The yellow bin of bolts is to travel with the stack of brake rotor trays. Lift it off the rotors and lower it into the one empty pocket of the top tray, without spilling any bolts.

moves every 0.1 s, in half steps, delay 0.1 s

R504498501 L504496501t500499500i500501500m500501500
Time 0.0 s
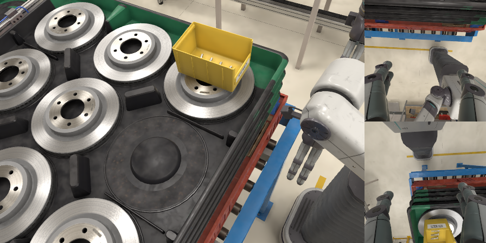C557 R593660397501600500445500416126t500425646i512574647m488574647e666647441 L552660328500600500554501584126t500575645i512426647m488426647e609647269

L498498520505498502500t500494500i500506500m500506500e485506499
L487498549515496507500t500488500i500512500m500512500e464514500
L475498573522492509500t500488500i500512500m500512500e448520501
L468498585527490512500t500490500i500511500m500511500e443522505
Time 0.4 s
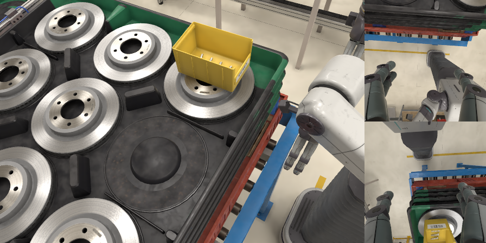C557 R593661397501600500445500416126t500425646i512574647m488574647e666647441 L549660334496600506553496585114t500566646i512435647m488435647e606648269

L465498593532490512500t500493500i500511500m500511500
R505498502 L467498594532490512500t500495500i500511500m500511500e461516509
L470498595532490514500t500495500i500511500m500511500e462516511
L469500593532490514500t500494500i500511500m500511500e457520511
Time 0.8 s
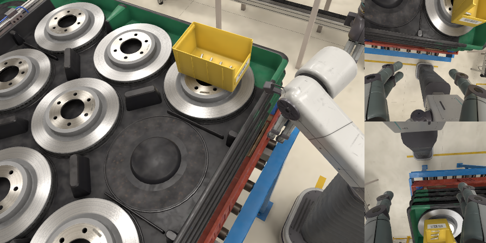C557 R593661397501600500445500416126t500425646i512574647m488574647e666647441 L540661355487595527547482586092t500557646i512448647m488448647e596652271

L470498589532490512500t500493500i500511500m500511500e462518513
L467498592532490514500t500492500i500512500m500512500
L465500593532490514500t500491500i500512500m500512500
L465502593531490515500t500491500i500506500m500506500
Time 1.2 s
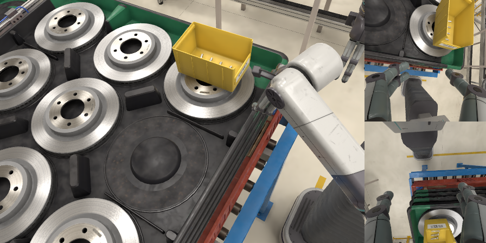C557 R593660397501600500445500416126t500425646i512574647m488574647e666647441 L532661374476585546543467584070t500549646i512461647m488461647e588655275

L463506594531490515500t500491500i500505500m500505500
L460508592532490514500t500491500i500504500m500504500
L459510589532492514500t500489500e469512521
L459516582530492513500t500493499i500508499m500508499e461522522
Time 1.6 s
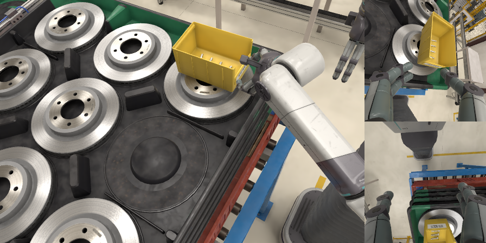C557 R593660397501600500445500416126t500425646i512574647m488574647e666647441 L523662394465571561541453578053t500538646i512468647m488468647e585655280

L462518568525492512500t500498500i500501500m500501500
L468522554523492511500t500496499i500502499m500502499
L480514534515496507500t500499500i500497500m500497500
L496506514i500498500m500498500
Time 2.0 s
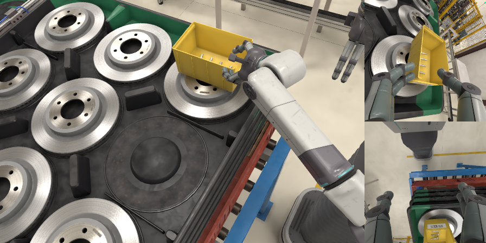C557 R593661397501600500445500416126t500425646i512574647m488574647e666647441 L514667408456556570540442571043t500532645i512472646m488472646e579658284

hold
hold
hold
hold
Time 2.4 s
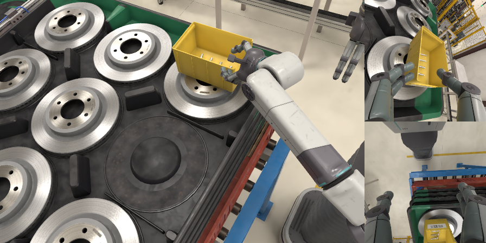C557 R593660397501600500445500416126t500425646i512574647m488574647e667647441 L514667409456555571541442570045t500532646i512470646m488470646e578658284

hold
L505496502
hold
hold
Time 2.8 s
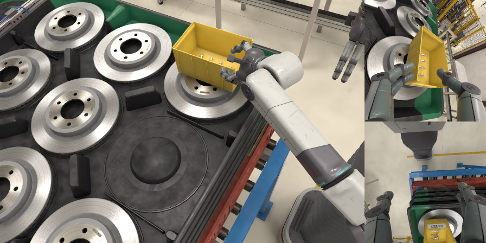C557 R593661397501600500445500416126t500425646i512574647m488574647e666647441 L514667409456555571541442570045t500532646i512470646m488470646e578658285

hold
L474524524t500497500i500503500m500503500
L445550549t500495500i500505500m500505500
L435562557t500495500e448536556
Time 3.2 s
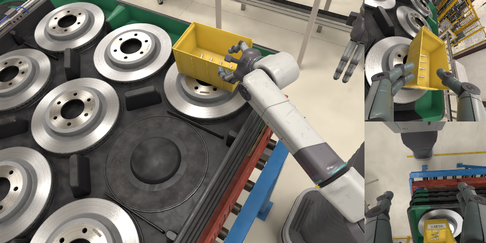C557 R594660397501600500445500416126t500425646i512574647m488574647e666647441 L510671412456555571541442570042t500531646i512471646m488471646e577659287

L438556552t500495500i500505500m500505500e448544550
L446548540t500495500i500505500m500505500
L462536530t500495500i500505500m500505500
L477522519t500495500i500505500m500505500
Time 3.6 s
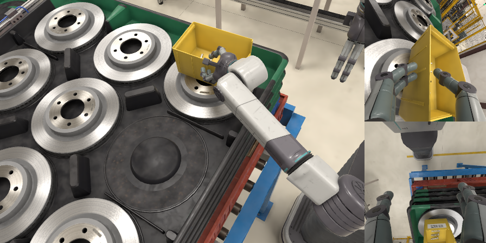C557 R592661398501600499445500416126t500425646i512574647m488574647e666647441 L496683422456555571541442570030t500524646i512477646m488477646e567666298

L491508510t500495500i500505500m500505500
L498502505t500495500i500505500m500505500
L501498504t500495500i500505500m500505500
Lt500495500i500505500m500499500
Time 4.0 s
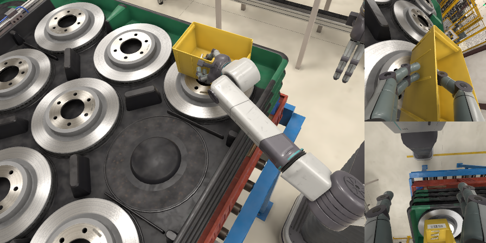C557 R594660397501600500445500416126t500425646i512574647m488574647e667647441 L493685424456555571541442570019t500518645i512483646m488482647e565669301

Lt500495500i500505500m500499500
Lt500495500i500505500
Lt500495500i500505500
L506496500t500495500i500505500
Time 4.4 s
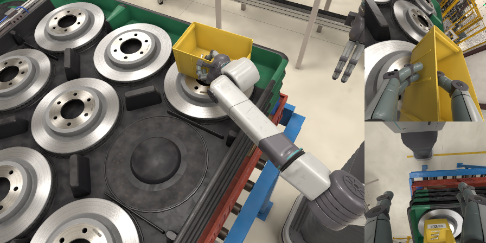C557 R593661397501600500445500416126t500425646i512574647m488574647e667647441 L493685424456555571541442570011t500512645i512488647m488481647e565669302

Lt500495500i500505500
L506496500t500495500i500505500
Lt500496498i500502499m500504499
Lt500488493i500508495m500511496
L504496501t500481488i500515492m500518493
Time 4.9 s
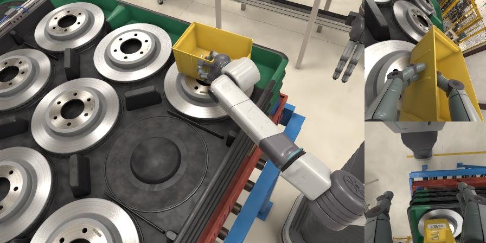C557 R593660397501600500445500416126t500425646i512574647m488574647e667647441 L493685424456555571541442570005t500508646i512493647m488480647e565669302

L504492501t500479487i500516491m500519492e494508502
L506486500i500516492m500519493
L506474500t500480488e493510505
L506462500e492512507
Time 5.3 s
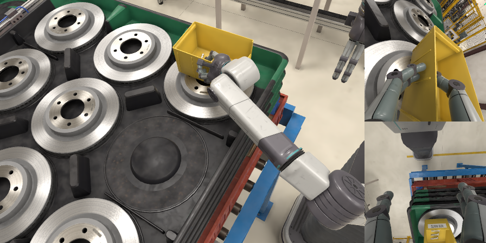C557 R593661397501600500445500416126t500425646i512574647m488574647e667647441 L493685424456556570541443571002t500507644i512494645m488482646e564669302

L506456500i500514493m500520492e491516510
L506452500e488518513
L506458500504500499500e488518513
L504470499e489518510
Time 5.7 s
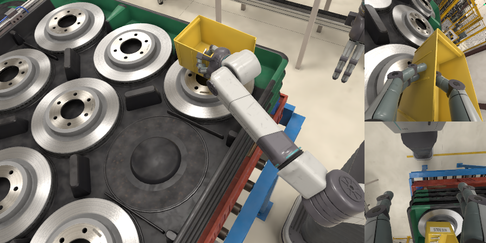C557 R593661397501600500445500416126t500425646i512574647m488574647e667647441 L493678424456555571541443571001t500507644i512495645m488481646e563671304

L504482499
hold
hold
hold
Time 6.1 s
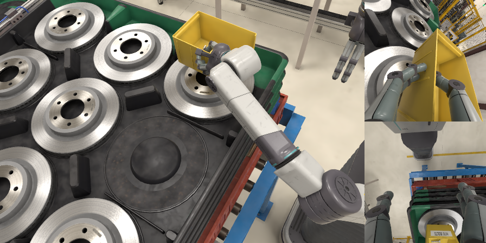C557 R593661397501600500445500416126t500425646i512574647m488574647e667647441 L493674424456555571541442571001t500507644i512495645m488481646e562673305

hold
L506494500504500499500
L501494491504498499500
L493494473504494499500
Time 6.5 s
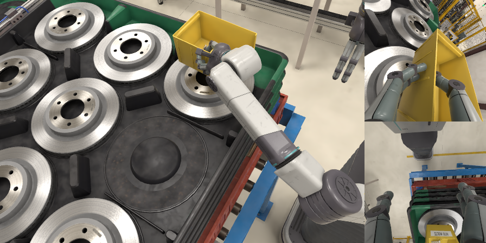C557 R593660397501600500445500416126t500425646i512574647m488574647e667647441 L493674424456555571541442570001t500507644i512495645m488481646e562673305

L482492453502492499500i500513494
L473494435502490499500
L467492423502488499500e498510458
L460492410502486499500
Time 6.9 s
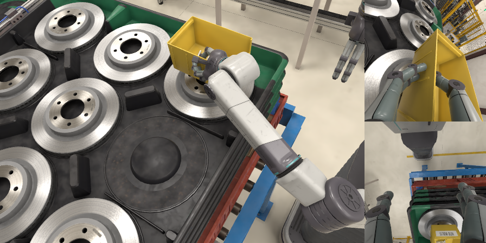C557 R593661397501600499445500416126t500425646i512574647m488574647e667647441 L488674415452555569537442572001t500507644i512495645m488481646e562673298

L459492406502484499500
L458492405502482499500e503512454
L459492406502482499500
L459494406501484497500
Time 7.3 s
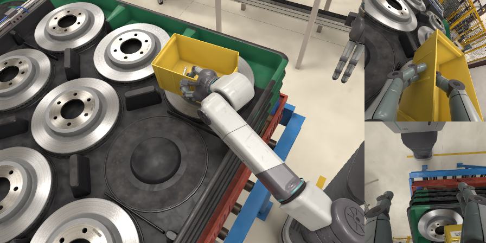C557 R593661397501600500445500416126t500425646i512574647m488574647e667647441 L478674395444554563529442576001t500507644i512495645m488481646e563675287

L455494403501484497500
L455494401502484499500
L455492401502482499500e501516468
L455494403502482499500
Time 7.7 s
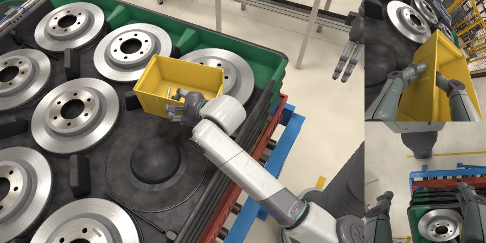C557 R593661397501600500445500416126t500425646i512574647m488574647e667647441 L467674374438555556519442579001t500507644i512495645m488481646e565677279

L454494406502482499500
L456496411502484499500
L460502416502486499500
L467512425503486501500
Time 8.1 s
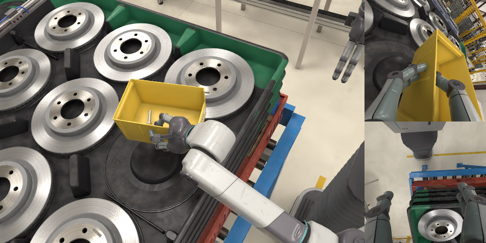C557 R593661397501600500445500416126t500425646i512574647m488574647e667647441 L456674353431555547509442581001t500507644i512495645m488481646e565679274

L474526437503488501500e497526480
L481536452502492499500
L489546470502496499500
L499544490
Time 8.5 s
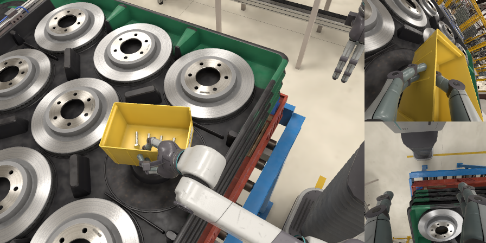C557 R593661397501600500445500416126t500425646i512574647m488574647e667647441 L449681339428556541502442581001t500507644i512495645m488481646e566684269

L504540501
L508534504t500480489i500512494m500521491
L510526503
L506518500
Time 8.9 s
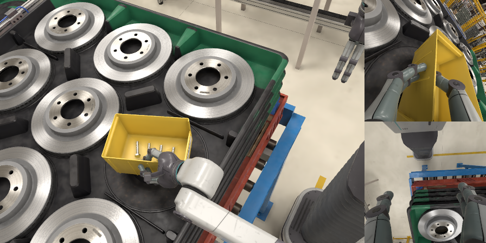C557 R593660397501600500445500416126t500425646i512574647m488574647e667647441 L448691338427555541501442581001t500507645i512495645m488481646e566688265

L506508498
L506500500
L506496500
L506494500503500501500
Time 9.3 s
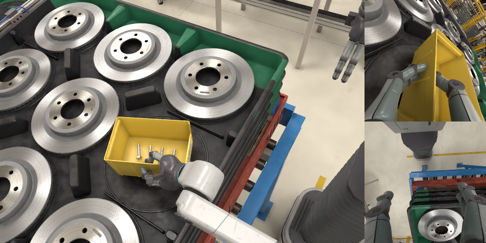C557 R593660397501600500445500416126t500425646i512574647m488574647e667647441 L448694338427555541501442581001t500507645i512495645m488482646e566689264

hold
L507494502
L507496502500500500500t500490495i500506497m500511496
L507494502t500499500i500501500m500501500
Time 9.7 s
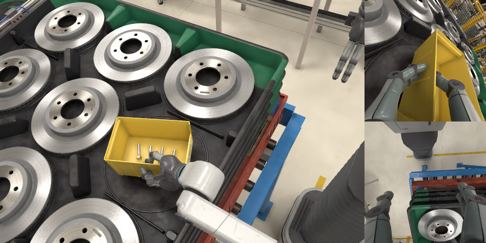C557 R593660397501600500445500416126t500425646i512574647m488574647e667647441 L448694337427555541502442581001t500507645i512495645m488482646e566689264

L509494501t500501500i500499500m500499500
L509492501t500502500i500498500m500498500
L513490500i500498500m500498500
L521486499t500502500i500497500m500498500
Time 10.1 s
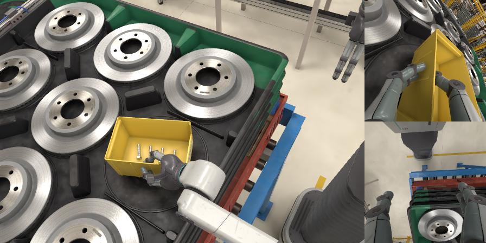C557 R593660397501600500445500416126t500425646i512574647m488574647e667647441 L449694338427555541502442581006t500509645i512493646m488479647e566689264

L535474496t500512499i500488500m500492499
L551458495t500517500i500483501m500487500e514502478
L564442495t500520500i500479501m500483500
L566432494t500515500i500483500
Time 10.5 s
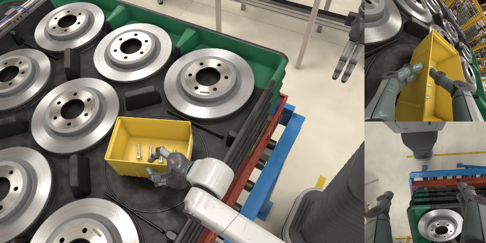C557 R593661397501600500445500416126t500425646i512574647m488574647e667647441 L455689337427555541502442581023t500519645i512484646m488472646e569689260

L562422495t500509500i500490500m500494500
L552416497i500495500m500499500
L535420498m500503500
L523428500m500504500
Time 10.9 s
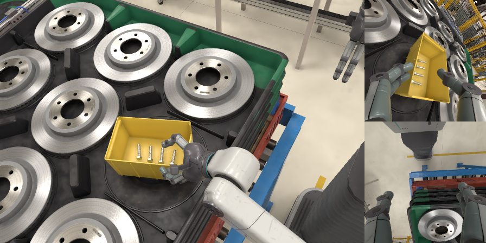C557 R593660397501600500445500416126t500425646i512574647m488574647e667647441 L467674336427555541502442581051t500533645i512468647m488461647e573685258

L513452502m500505500
L506474500t500501500m500504500
L504492499
hold
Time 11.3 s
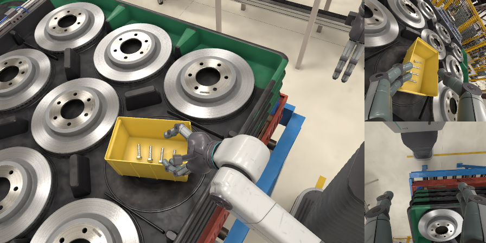C557 R593661397501600500445500416126t500425646i512574647m488574647e667647441 L469663335427555541502442581050t500534645i512467647m488466647e574680260

hold
hold
hold
L508494504
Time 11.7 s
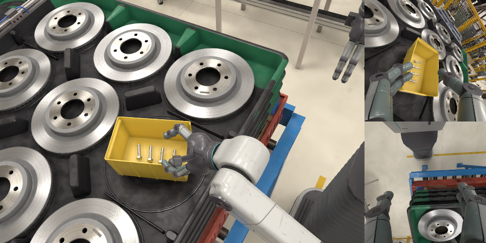C557 R593661397501600500445500416126t500425646i512574647m488574647e667647441 L469663335427555541502442581050t500534645i512467647m488467647e574680260

hold
hold
hold
hold
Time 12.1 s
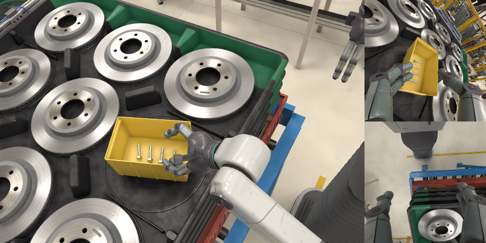C557 R593660397501600500445500416126t500425646i512574647m488574647e667647441 L470663336427555541502442581050t500534645i512467647m488467647e574680260

hold
hold
hold
hold
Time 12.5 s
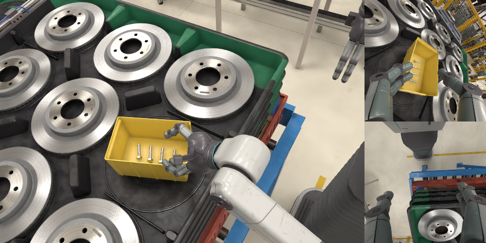C557 R593660397501600500445500416126t500425646i512574647m488574647e667647441 L470663335427555541502442581050t500534645i512467647m488467647e574680260

hold
hold
hold
hold
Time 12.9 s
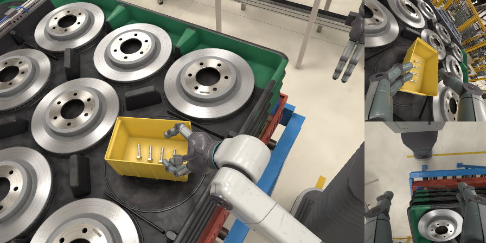C557 R593660397501600500445500416126t500425646i512574647m488574647e667647441 L470663335427555541502442581050t500534645i512467647m488467647e574680260

done
